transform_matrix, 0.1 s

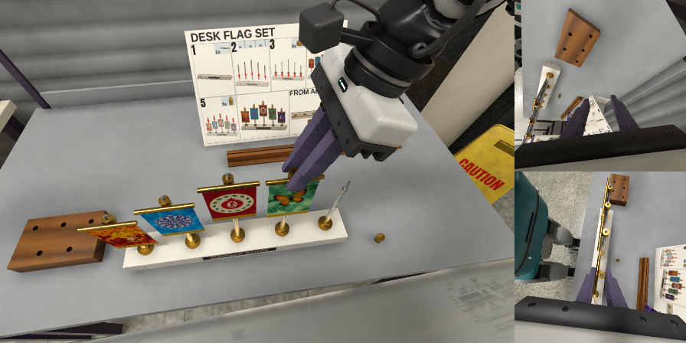R 329 -101 257, 1 34 -94, 100 -4 0, 22. L 462 411 263, 42 -53 -74, 78 62 0, 51. Base. Head -10 55. Camera 141 -12 551, 56 -10 -82, -17 -99 0
right matrix: 0.034 0.999 0.010 0.329 0.939 -0.035 0.342 -0.101 0.342 -0.002 -0.940 0.257; gripper: 0.022
left matrix: -0.463 0.783 0.416 0.462 0.579 0.623 -0.527 0.411 -0.671 -0.004 -0.741 0.263; gripper: 0.051
base: 0.000 0.000 0.000
head: -0.172 0.960

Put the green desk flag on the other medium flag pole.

right matrix: 0.032 0.999 0.011 0.327 0.939 -0.034 0.342 -0.101 0.342 -0.001 -0.940 0.256; gripper: 0.000
